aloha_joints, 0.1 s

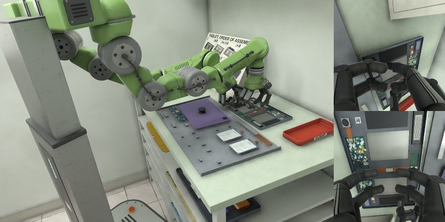R joints 19 25 53 29 127 138 -47, 594 -373 31, -2 0 -100, -91 41 2, 29, tips 18 -26 131, 18 19 131, -18 18 131, -18 -18 131. L joints -43 49 1 56 154 92 -17, 597 -288 26, 35 -35 -87, 75 -45 48, 0, tips 0 0 147, 18 -11 108, -18 -11 108, -18 11 108. Torso joints 639. Base. Camera -306 -848 540, 58 68 -45, 72 -68 -12
[-0.749, 0.858, 0.020, 0.981, 2.682, 1.604, -0.298, 0.00, 0.000, 0.000, 0.147, 0.018, -0.011, 0.108, -0.018, -0.011, 0.108, -0.018, 0.011, 0.108, 0.327, 0.428, 0.926, 0.512, 2.223, 2.408, -0.818, 0.23, 0.018, -0.026, 0.131, 0.018, 0.019, 0.131, -0.018, 0.018, 0.131, -0.018, -0.018, 0.131, 0.639, 0.000, 0.000, 0.000]

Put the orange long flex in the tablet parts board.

[-0.753, 0.853, 0.022, 0.986, 2.677, 1.609, -0.296, 0.00, 0.000, -0.001, 0.147, 0.018, -0.012, 0.108, -0.018, -0.011, 0.108, -0.018, 0.011, 0.109, 0.319, 0.462, 0.849, 0.534, 2.268, 2.346, -0.766, 0.16, 0.018, -0.019, 0.131, 0.018, 0.017, 0.131, -0.018, 0.016, 0.131, -0.018, -0.016, 0.131, 0.639, 0.000, 0.000, 0.000]
